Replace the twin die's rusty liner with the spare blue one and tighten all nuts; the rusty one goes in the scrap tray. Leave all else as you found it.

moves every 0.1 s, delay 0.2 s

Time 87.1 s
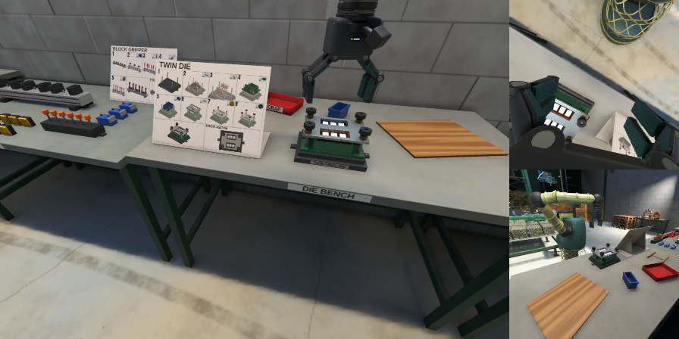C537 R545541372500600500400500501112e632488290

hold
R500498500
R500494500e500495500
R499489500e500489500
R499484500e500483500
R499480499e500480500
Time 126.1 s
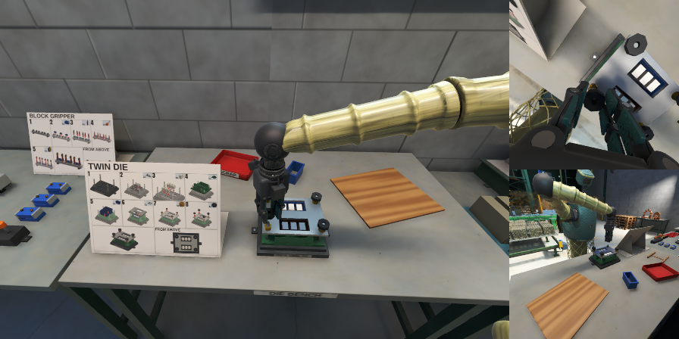C537 R513615361500600501595500530031e626526333

R548500521500528500500e534507475
R552502522501530499500e533508474
R552503523500531499500e531508474
R552503523500531499500e529509474
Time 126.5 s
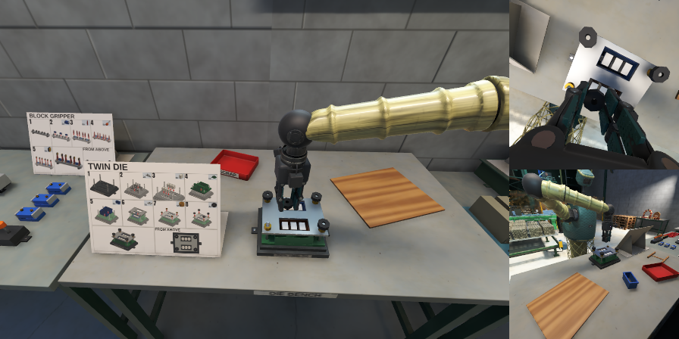C537 R533615369499600500600501491031e639529322

R552502523500531499500e526509475
R553502523501531499500e524509476
R552503523501531499500e521509478
R552506523500532499500e518508480
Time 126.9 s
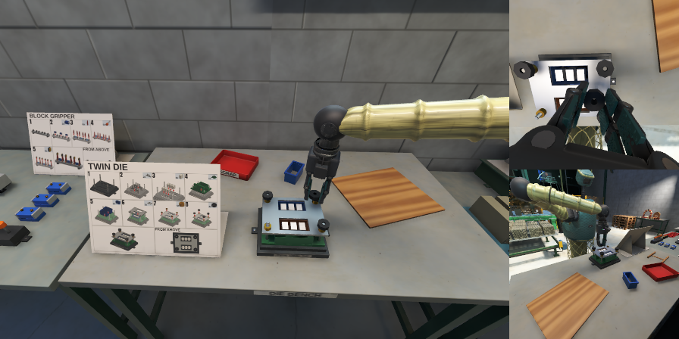C537 R556616379499600500585501447031e651533311

R551510523500532499500e516511483
R550515523500532499500e514512486
R549519522500531499500e512513489
R549522521501531499500e511514490
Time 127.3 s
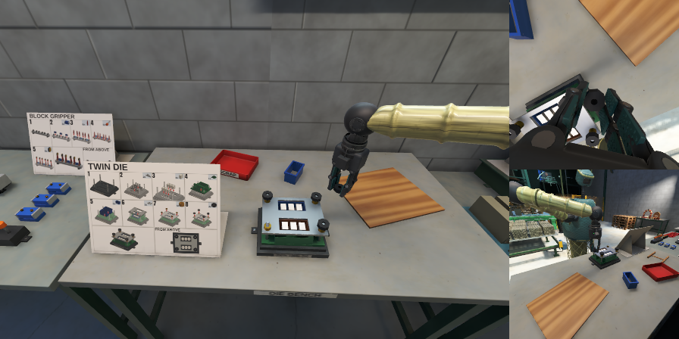C537 R575619387499600500557500418031e659538303

R548523521501531499500e509512492
R548524521501531499500e506511495
R547524521500531499500e505511497
R547524521500532499500e504511499
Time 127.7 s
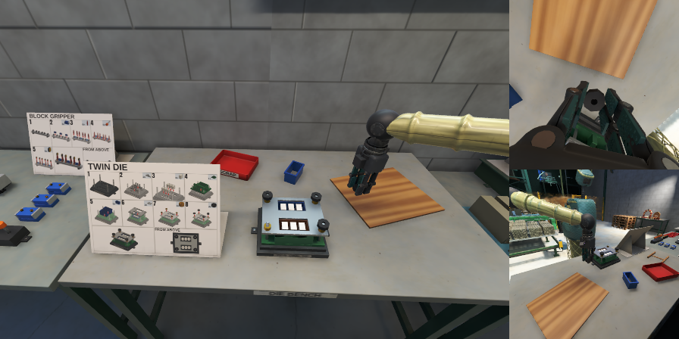C537 R597629396499600500514500401031e662544299

R545524521501531499500e502509501
R538526517501525499500e500510504
R528528513501519499500e500512505
R516527508501511499500
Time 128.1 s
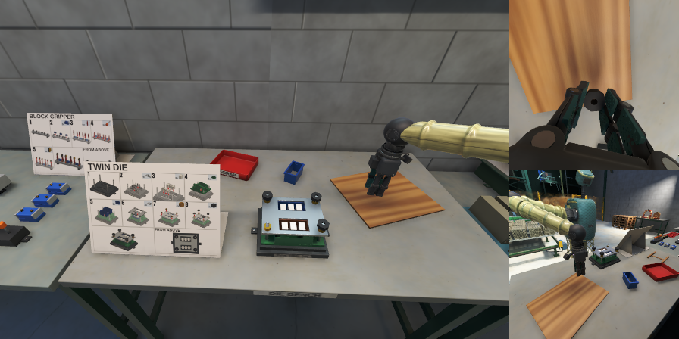C537 R619641405499600500465499406031e664548299

R506526503500505499500
R500521501
R498514500
R499507500
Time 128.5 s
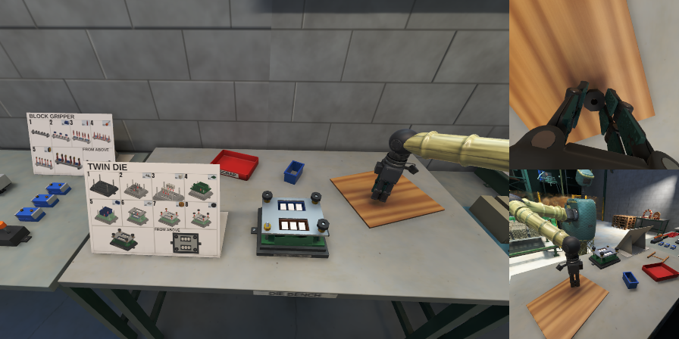C537 R624652407500600499455499411031e663552302

R499502499501500500517
hold
hold
hold
